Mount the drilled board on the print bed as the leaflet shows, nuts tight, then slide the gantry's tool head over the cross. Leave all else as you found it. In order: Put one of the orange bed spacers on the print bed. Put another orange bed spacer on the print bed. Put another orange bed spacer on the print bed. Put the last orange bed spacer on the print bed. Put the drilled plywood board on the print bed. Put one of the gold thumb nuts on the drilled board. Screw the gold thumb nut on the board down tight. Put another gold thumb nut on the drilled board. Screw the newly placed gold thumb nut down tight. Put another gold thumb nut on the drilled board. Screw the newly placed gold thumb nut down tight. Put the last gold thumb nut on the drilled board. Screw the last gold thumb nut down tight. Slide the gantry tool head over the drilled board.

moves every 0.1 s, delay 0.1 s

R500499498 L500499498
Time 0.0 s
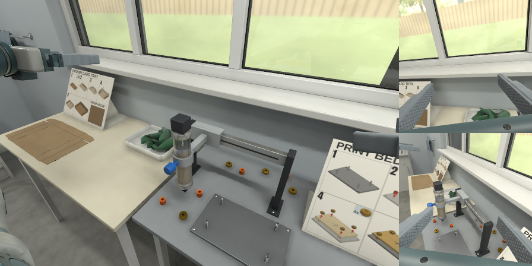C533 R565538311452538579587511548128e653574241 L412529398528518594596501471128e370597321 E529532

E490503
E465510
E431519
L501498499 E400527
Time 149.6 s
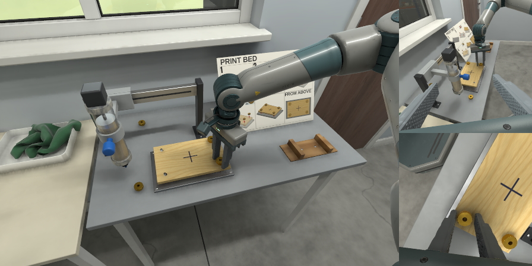C544 R517631351500600500442500582036e596533345 L405546297571544555562500421110e339587216 E486544

R501500500500429500500e498501501
R501500499500429500500
R501499499500429500500e499499500
R501499499501429500500
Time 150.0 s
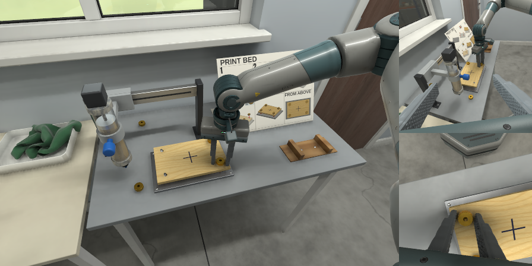C544 R517632351500600500401500512036e596534346 L405547297571544555562500421110e339587216 E486544

R501499499501429500500
R501499499501433500500e498502501
R501499500500452500500
hold
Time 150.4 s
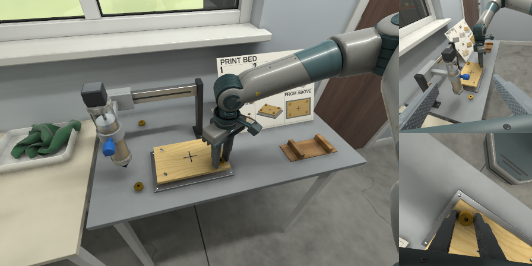C544 R517631351499600500424500435036e597534345 L405546297571544555562500421110e339587216 E486544

hold
R501500499500498500464
hold
hold
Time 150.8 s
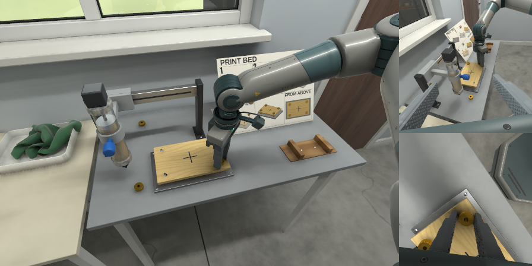C544 R517632351499600500449499414027e597535346 L405547297571544555562500421110e339587216 E486544

hold
R501500500500504500500
R501500500500524500500
R501500500500546500500e499498500
R501500500500563500500
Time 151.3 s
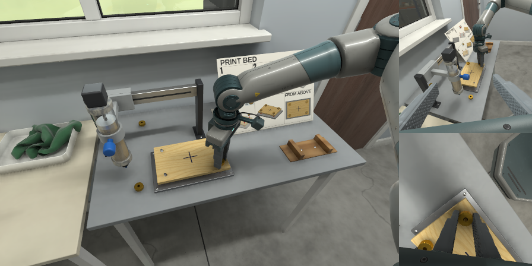C544 R517632351500600500443500418027e597535346 L405547297571544555562500421110e339587216 E486544

R501500500500569500500
R501500500500571500500e498499501
R501500500500571500500
R501500500500571500500e497498501
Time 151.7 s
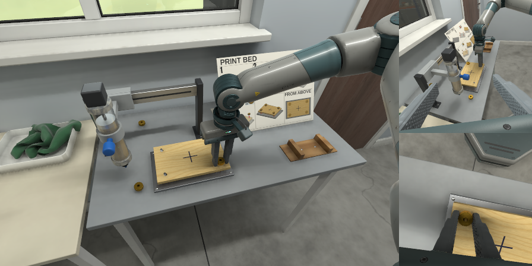C544 R517632351500600500402500480027e596534346 L405546297571544555562500421110e339587216 E486544

R501499500500571500500
R501499500500571500500e499498500
R501499500500571501500
R500499500500571501500e498499500
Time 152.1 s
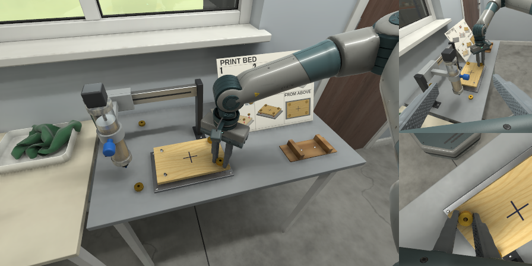C544 R517632351500600500419500559027e596534346 L405547297571544555562500421110e339587216 E486544

R500499500500571501500
R500499500500571500500e497498501
R500499500500571500500
R500499500500571500500e499497500
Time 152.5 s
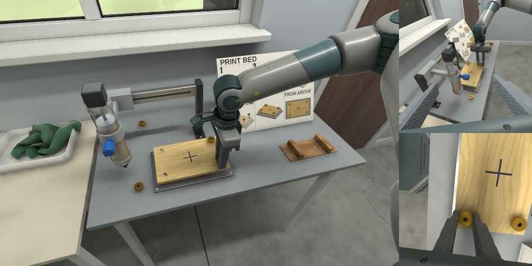C544 R517632351500600500479500598027e596533346 L405547297571544555562500421110e339587216 E486544

R500499501500571501500
R500499501500571501500
R500499501500571501500e499498500
R500499501500571500500
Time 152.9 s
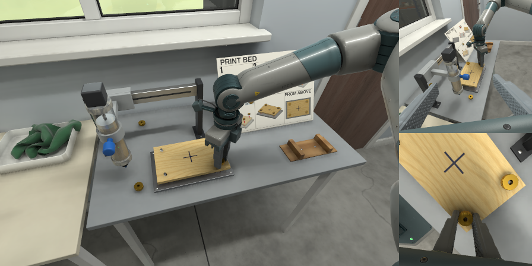C544 R517632351500600500566500575027e596533346 L405546297571544555562500421110e339587216 E486544

R501499501500571500500
R501499501500571500500e498498500
R501499501501572500500
R501499501501572500500
